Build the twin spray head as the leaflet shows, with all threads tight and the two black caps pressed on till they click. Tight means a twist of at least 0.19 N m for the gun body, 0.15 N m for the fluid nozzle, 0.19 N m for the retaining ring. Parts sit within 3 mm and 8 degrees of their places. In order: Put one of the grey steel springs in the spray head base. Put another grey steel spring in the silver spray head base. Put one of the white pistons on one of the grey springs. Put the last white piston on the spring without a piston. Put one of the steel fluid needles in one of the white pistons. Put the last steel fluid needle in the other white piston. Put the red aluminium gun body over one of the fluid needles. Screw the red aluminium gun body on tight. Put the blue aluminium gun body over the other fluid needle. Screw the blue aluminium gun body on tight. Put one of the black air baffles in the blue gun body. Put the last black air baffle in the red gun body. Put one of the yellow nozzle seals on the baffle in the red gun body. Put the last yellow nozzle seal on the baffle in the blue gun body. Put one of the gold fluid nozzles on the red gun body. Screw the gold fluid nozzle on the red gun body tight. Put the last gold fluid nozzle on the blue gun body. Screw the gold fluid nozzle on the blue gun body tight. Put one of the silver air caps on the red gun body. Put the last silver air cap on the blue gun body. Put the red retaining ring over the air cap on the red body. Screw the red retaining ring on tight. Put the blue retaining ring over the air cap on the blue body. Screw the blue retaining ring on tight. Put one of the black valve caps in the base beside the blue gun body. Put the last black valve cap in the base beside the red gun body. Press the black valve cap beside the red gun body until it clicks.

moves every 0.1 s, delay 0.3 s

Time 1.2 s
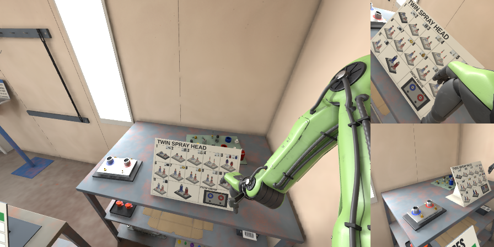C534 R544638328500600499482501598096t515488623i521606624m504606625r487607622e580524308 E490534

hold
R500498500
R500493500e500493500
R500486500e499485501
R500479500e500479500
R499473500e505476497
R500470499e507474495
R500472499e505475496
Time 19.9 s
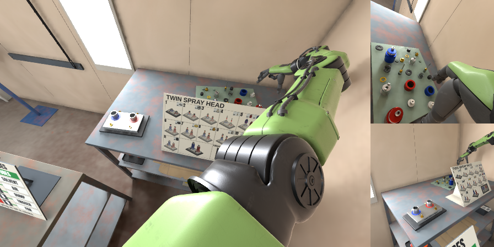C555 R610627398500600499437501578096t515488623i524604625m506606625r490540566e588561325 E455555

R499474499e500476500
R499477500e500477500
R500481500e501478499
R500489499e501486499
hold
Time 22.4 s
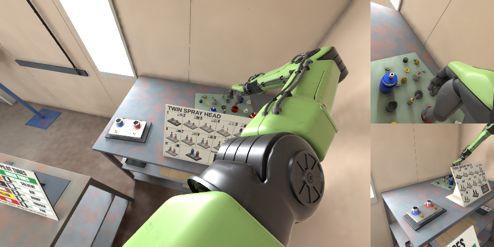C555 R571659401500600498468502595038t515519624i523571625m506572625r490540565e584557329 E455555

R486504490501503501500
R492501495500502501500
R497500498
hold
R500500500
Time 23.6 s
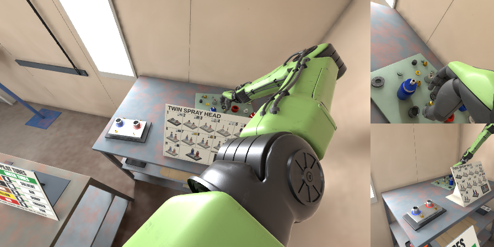C555 R560663394500600499477500597036t515521624i523572625m506572625r490540566e583556330 E455555

hold
hold
R500502499
R500508499e500508500
R500516500e500516500
R500524500e501522499
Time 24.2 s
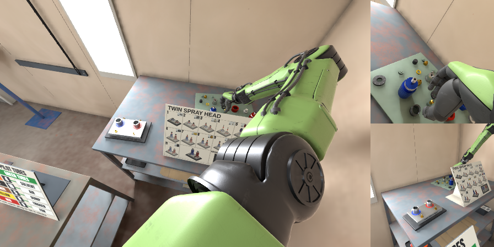C555 R560664393500600499477500597036t515521624i523572625m506572625r490540566e584557329 E455555

R499529501e502525498
R499529501e502525498
R499527502e501524499
R499527502e501523499
R499525502e499523501
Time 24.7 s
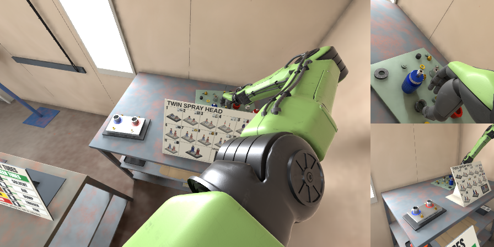C555 R560664392500600500477500597036t515521624i523572625m506572625r490540566e584556329 E455555

R499520502e498520502
hold
hold
hold
hold
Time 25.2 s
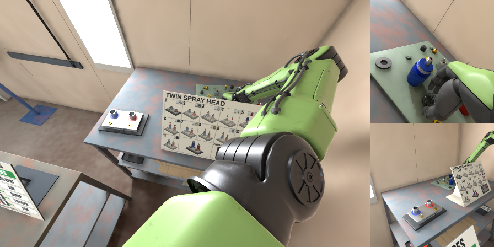C555 R560664393499600499477500597036t515521624i523572625m506572625r490540566e584556329 E455555

hold
Rt500504500i500497500m500496500
Rt500505500i500496500
Rm500496500
Rt500504500i500496500m500496500
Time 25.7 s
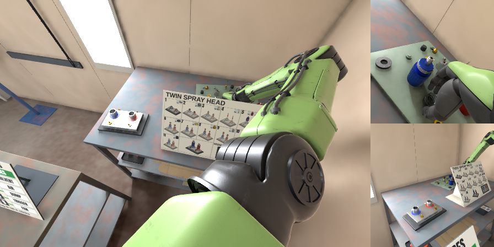C555 R560664393500600499477500597036t515521624i523572625m506572625r490540566e584557329 E455555

Rt500503500i500496500m500496500
Rt500503500i500496500m500496500
Rt499499500i500496500m500501500
Ri500496500m500501500
Ri500496500
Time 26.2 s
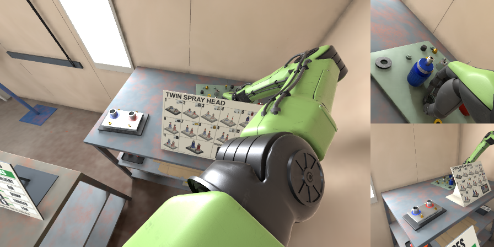C555 R560664393500600499477500597024t516527624i523566625m506566625r490540566e584557329 E455555

Ri500496500
Rt500502500i500501500m500499500
Rt501506499i500500499m500498499r500500498
R500497500r500500497
R500491500i500497499m500498499r500500497e500491500
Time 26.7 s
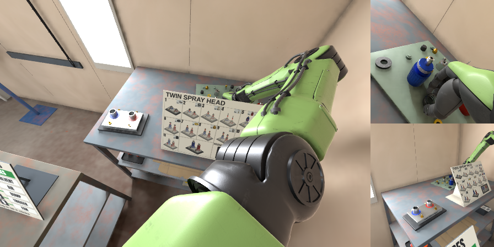C555 R560664393500600499477500597023t515525624i524561625m506567625r490540566e584557329 E455555

R500483500r500500497e500484500
R500477499t500504499m500497499e500479500
R500472499t500505499r500501498e499476501
R500470499r500501498e499475501
R500471499i499497500r500501498e499476501
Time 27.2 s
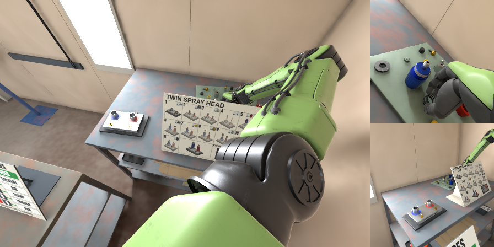C555 R560664393499600499477500597021t515528624i524562625m506566625r490540563e584557329 E455555

R500472498r500501498e500477500
R500472497e500477500
R500473497t501506499i499496499e500477500
R501472497e500477500
R501472497e500477500
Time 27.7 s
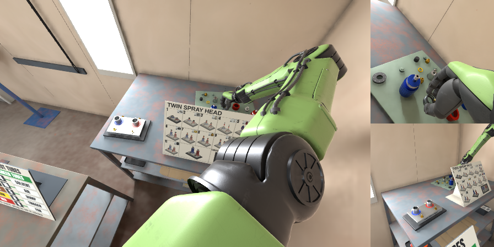C555 R560663393499600499477500597021t515528624i524562625m506565625r490542559e584558329 E455555

R501473497e500477500
R500472497e500477500
R501472497e500477500
R501474497e500477500
R501478497e502478499
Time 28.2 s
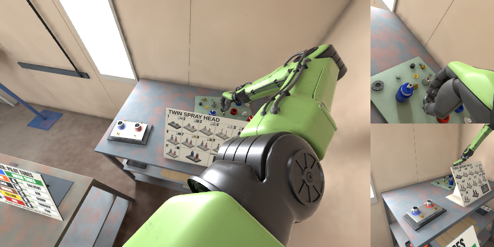C555 R560663393499600499477500597021t515528624i523562625m506565625r490542559e584558329 E455555

R500485498e501485499
hold
hold
hold
hold
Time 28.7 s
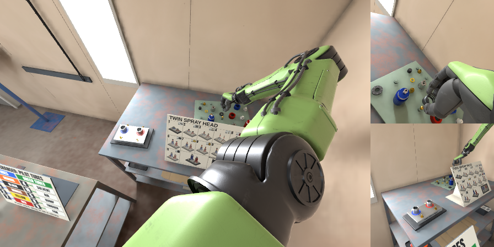C555 R560664393500600500477500597021t515528624i523562625m506565625r490542559e584557329 E455555

hold
B500500501
B500500507
B500500518
B500500532
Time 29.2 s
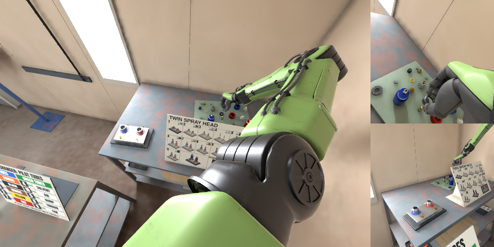C555 R560664393499600499477500597021t515528624i523562625m506565625r490542559e584557329 E455555

R498499500 B500500544
R497499500 B500500554
B500500563
R498500500 B500500571
B500500576
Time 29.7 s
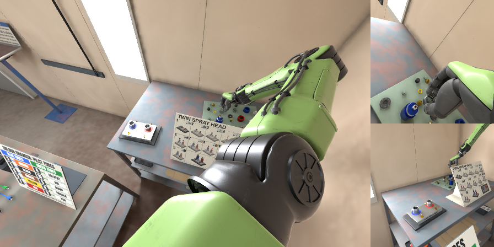C555 R560664393499600499477500597021t515528624i523562625m506565625r490542559e586557328 E455555

B500500580
R499499500 B500500581
B500500581
B500500578
B500500574
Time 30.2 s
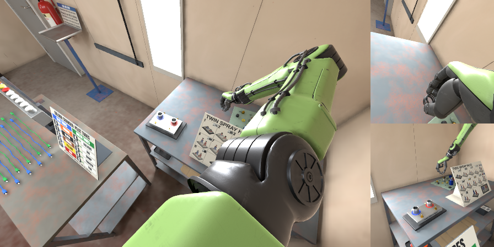C555 R559664393499600499477500597020t515528624i523562625m506565625r490542559e587556327 E455555

B500500567
B500500560
R501500499 B500500550
B500500538
B500500526
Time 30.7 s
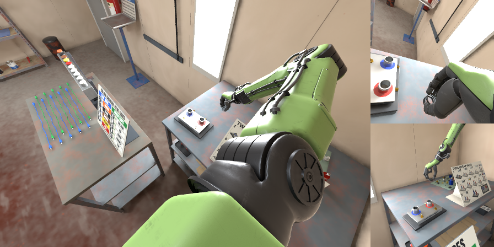C555 R559664393500600499477501597020t515528624i523562625m506565625r490542559e586556328 E455555

Rt500506498m500498500r500501499 B500500514
R502500499
hold
hold
R500499500
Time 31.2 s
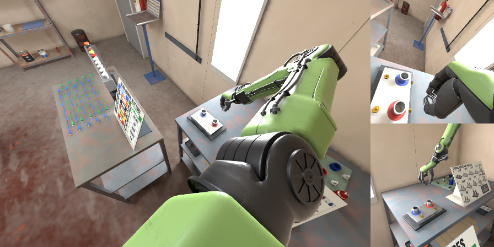C555 R560664393500600499477501597020t515528624i523562625m506565625r490542558e584556329 E455555

hold
hold
hold
E493495
E479486
E468478
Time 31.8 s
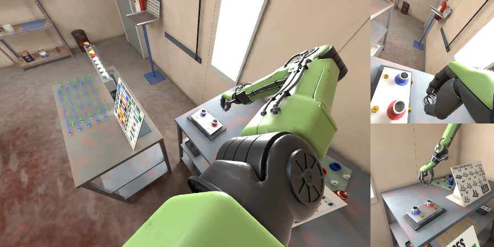C555 R560664393500600499477500597020t514528624i523562625m506566625r490543558e584557329 E455555

E471480
hold
hold
hold
hold
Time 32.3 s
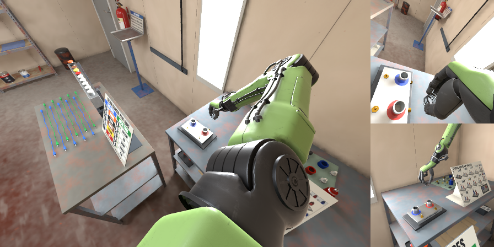C551 R542665397500600499467500594020t514528624i523562625m506566625r490543558e573558336 E449551

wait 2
R498500499500498500500
R497499498500496500500
R495499497499494500500
R493499496499492500500
R491499496499489499500
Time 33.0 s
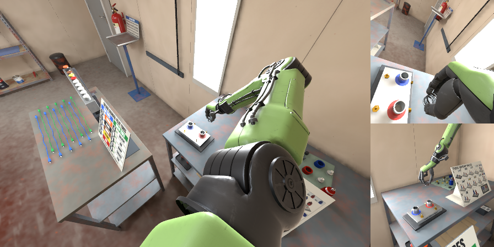C550 R539666397500600499464500593020t514528624i523562625m506566625r490543558e571558337 E448550

R489499495500488500500
R489498495500487500500
R489497494500487500500
R490497495500489500500
R491497495500490501500
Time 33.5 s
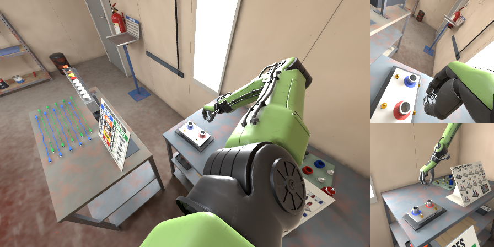C550 R535665395500600498448501585020t514528624i523562625m506566625r490543558e572559337 E448550

R493498496500492501500
R496498498501495500500
Rt501505499i500495498m500497499
R500500499500499500500
hold
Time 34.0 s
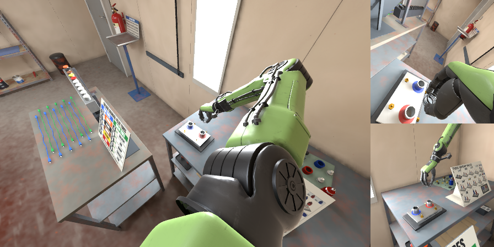C550 R530664393500600499434501575020t514528624i523562625m506566625r490543558e572559337 E448550

R500500500
hold
R499504500e500505500
R500512500e500513500
R500521500e501520499
R500527501e502525498
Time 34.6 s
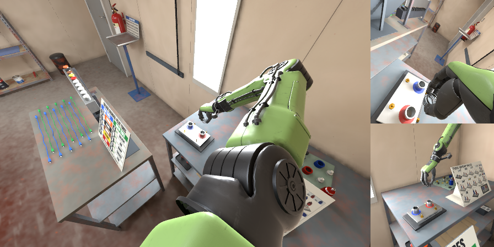C550 R530664393500600499432501574020t514528624i524561625m506565625r490543558e572559337 E448550

R499529501e503526498
R499528501e502525498
R498527501e501524499
R498525502e500523500
R498520502t502506499i499497499e497520502
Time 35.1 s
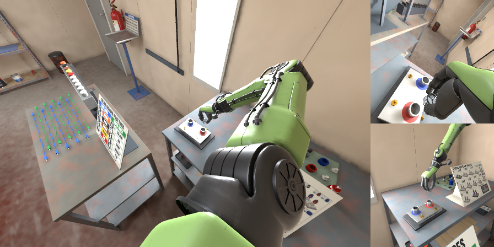C550 R530664392500600500433501574020t514528624i524561625m506565625r490543558e573560336 E448550

R499511502
hold
hold
hold
hold
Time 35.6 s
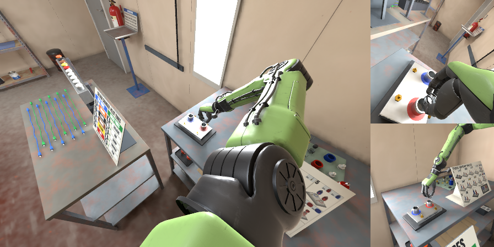C550 R530664393500600499432501574020t515528624i524561625m506565625r490543558e572559336 E448550

hold
R499501499
R498501498
hold
hold
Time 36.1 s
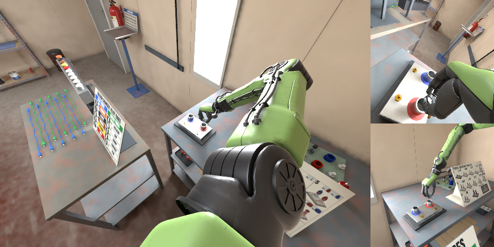C550 R530664393500600499433501574020t515528624i524561625m506565625r490543558e572559337 E448550

hold
R500503500
R500509500e500509500
R500514500e500514500
R500514500e500514500
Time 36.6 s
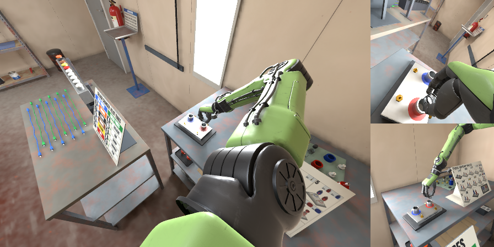C550 R530664392500600499433501574020t515528624i524561625m506565625r490543558e572559337 E448550

R499508500e500509500
hold
Rt500506499
hold
hold
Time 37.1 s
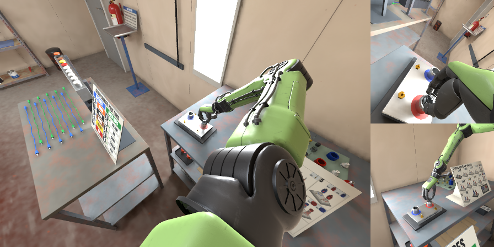C550 R529664392500600499433501574020t515528624i524561625m506565625r490543558e572559336 E448550

hold
hold
R500499500
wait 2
R500500500
hold
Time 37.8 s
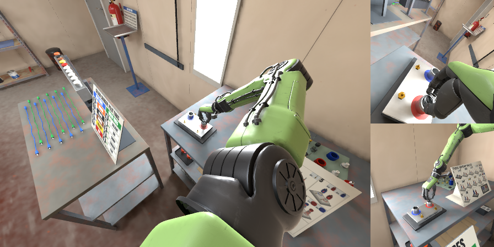C550 R529664392500600499432501574020t515528624i524561625m506565625r490543558e572559337 E448550

R500503500e501504500
R500508500e501508500
R500509500e500510500
R500505500
Rt500506499i499496499m500496499
Rr500500499
hold
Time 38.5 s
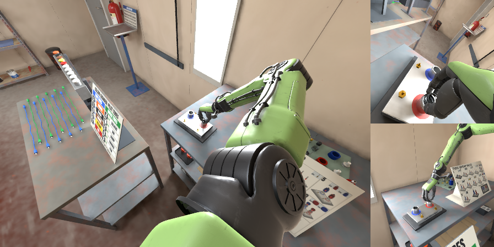C550 R530664392500600499433501574020t515528624i524561625m506565625r490543558e572559337 E448550

Rt501507499
Rt501505499i500497499m500497499
Rt500501500i500499500m500499500
Rt500499500i500501500m500501500
Rt500498500i500503500m500502500
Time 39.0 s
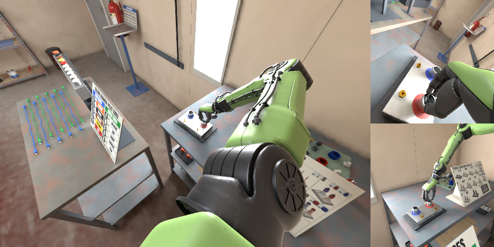C550 R530664392500600499432501574020t514528624i524561625m506565625r490543557e572559337 E448550

Rt500497500i500504500m500504500
Rt500496500i500505500m500505500r500500501
Rt500495500i500508500m500505500r500498504
Ri500507500r500499505
Rt501498500r500499506
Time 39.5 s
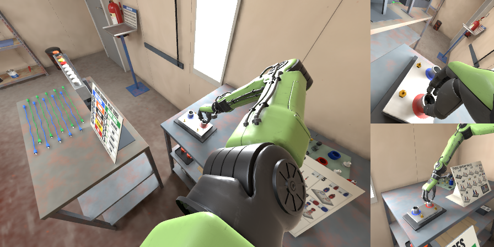C550 R530664392500600499432501574027t514525625i524565625m506569625r490543557e572559337 E448550

Rr500499505
hold
hold
Rr500500501
R500495500e500496500
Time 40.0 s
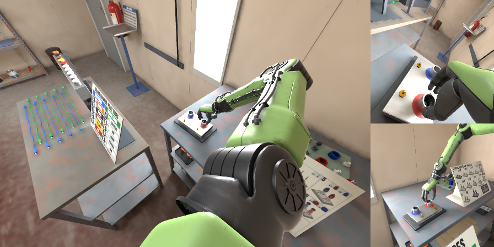C550 R530664392500600499433501574036t515521625i524572625m506573625r490541565e572559337 E448550

R500488500e500489500
R500480499e500481500
R499474499e499476501
R500469499e497474502
R500470499e498475502
R501472498e499476501
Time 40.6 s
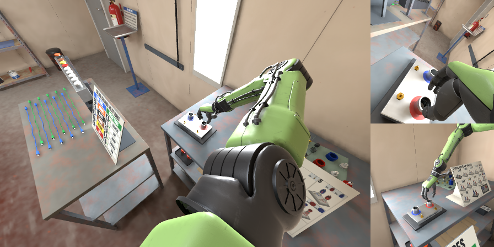C550 R529664392500600499432501574037t515521625i524573625m506573625r490540566e572560337 E448550

R501474497e500477500
R501473497e500477500
R501473496e500477500
R501474497e501478499
R501479497e503480498
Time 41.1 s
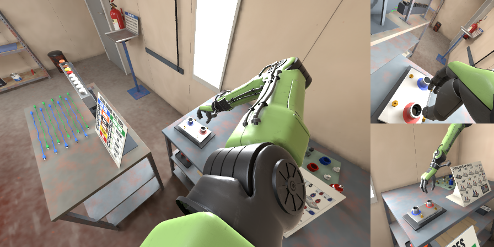C550 R529663393500600498432501574037t515521625i524573625m506573625r490540566e571560337 E448550

R501487498e503487498
hold
hold
hold
hold
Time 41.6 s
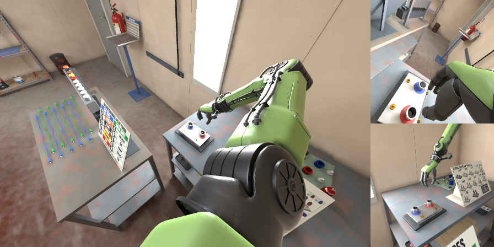C550 R530664392500600499432501574037t515521625i524573625m506573625r490540566e572559337 E448550

hold
B500500498
B500500490
B500500479
R501500500 B500500467
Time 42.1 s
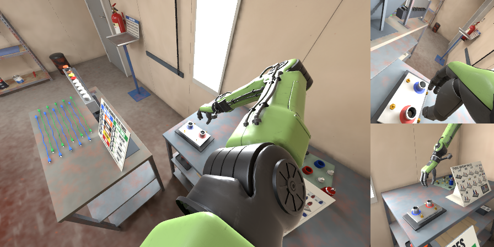C550 R530664392500600499432501574037t515521625i524573625m506573625r490540566e572559337 E448550

B500500456
R502500499 B500500446
B500500438
B500500431
R501499500 B500500426
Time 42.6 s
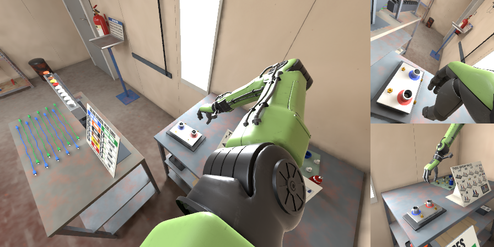C550 R530664392500600499433501574037t515521625i524573625m506573625r490540566e572559336 E448550

B500500421
B500500418
R500500499 B500500416
B500500418
B500500420
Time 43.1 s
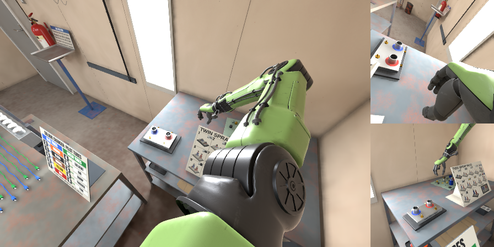C550 R530664392500600499432501574037t515521625i524573625m506573625r490540566e572559336 E448550

B500500424
B500500430
B500500436
R499499500 B500500444
B500500453
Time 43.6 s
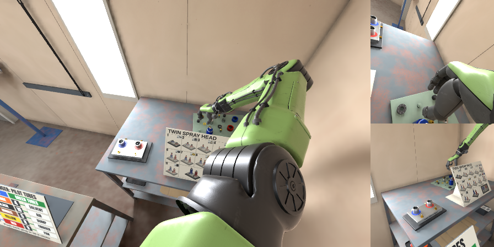C550 R530664392500600499432501574037t515521625i524573625m506573625r490540566e569560338 E448550

R498499500 B500500464
B500500475
B500500487
R498499499 B504500496
B515500500
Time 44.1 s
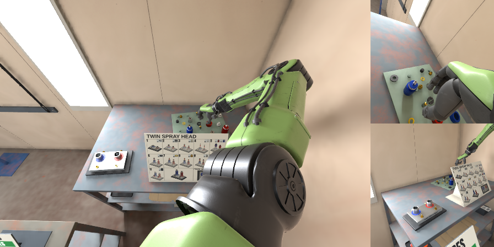C550 R530664392500600499432501574037t515521625i524573625m506573625r490540566e571559337 E448550

B525500501
B526500501
R496502503 B515500501
hold
hold
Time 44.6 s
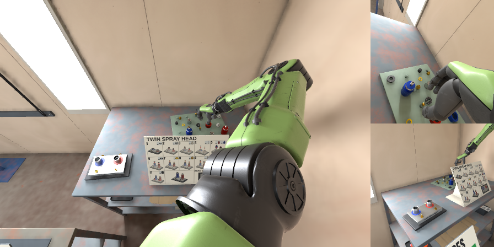C550 R529664393500600499432500574037t515521625i524573625m506573625r490540566e571559338 E448550

hold
hold
hold
hold
hold
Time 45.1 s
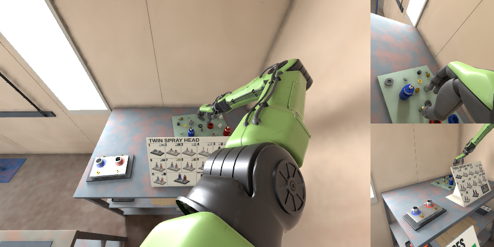C550 R529664393500600499432501574037t515521625i524573625m506573625r490540566e570559338 E448550

hold
hold
hold
R501498506500501500500
R504495512500503499500
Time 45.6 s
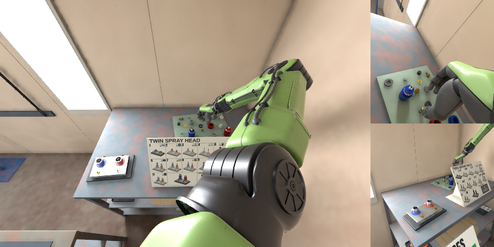C550 R529664392500600499433501574037t515521625i524573625m506573625r490540566e572559337 E448550

R508491518500505499500
R511488522500507499500
R511484528500509499500
R509481532500510499500
R507479533500510499500
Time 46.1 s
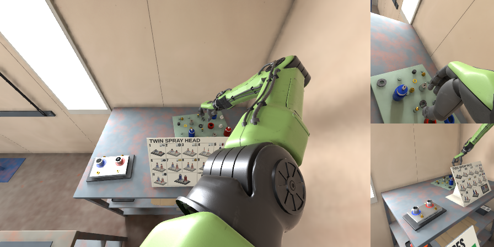C550 R532661398501600499436502577037t515521625i524573625m506573625r490540566e570558338 E448550

R507477534501510500500
R506475533502509500500
R504474531502509501500
R501474530502509501500
R499474529502509501500
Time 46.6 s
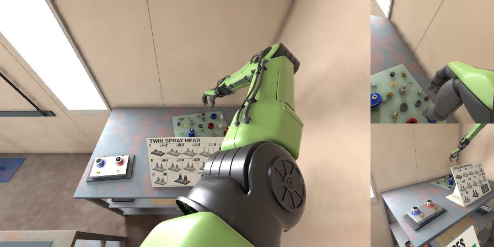C550 R537651414501600499451502587037t515521625i524573625m506573625r490540566e562552342 E448550

R496475527503507501500
R495478523502506501500
R496482517502505501500
R497487511501503501500
R498493506501502501500
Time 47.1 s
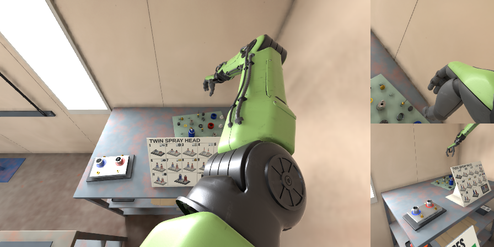C550 R536638429499600503464497593037t515521625i524573625m506573625r490540566e554548346 E448550

hold
hold
hold
R500501499
R500505499e500505500
R500510500e500511500
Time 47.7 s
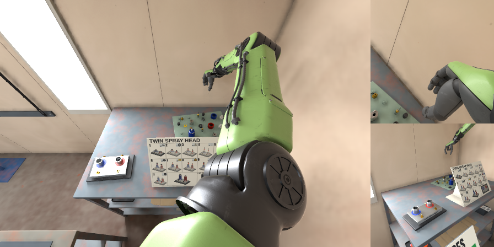C550 R535633434498600504468496595037t515521625i524573625m506573625r490540566e550547347 E448550

R500516500e500517500
R500520501e499520500
R500525500e499523500
R500529500e498524501
R500529500e498524501
